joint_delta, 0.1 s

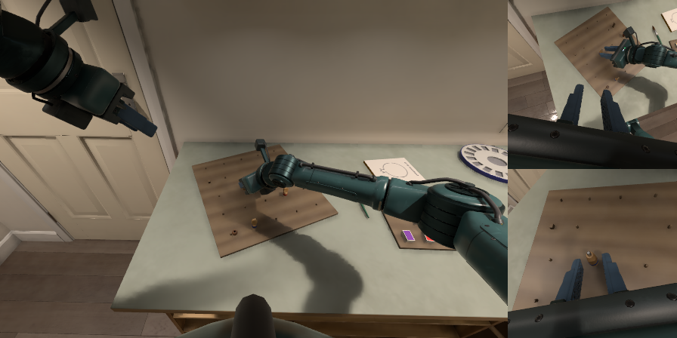R joints 66 19 -88 75 47 -39 33, 613 19 53, 56 43 -71, 61 -79 0, 29. L joints 81 56 -48 125 85 -93 35, 436 184 355, 49 -28 -82, -49 -87 0, 27. Torso joints 408. Base. Head 0 41. Camera 113 0 544, 75 0 -66, 0 -100 0

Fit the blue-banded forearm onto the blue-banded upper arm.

R490468497441509526478500 B500500500
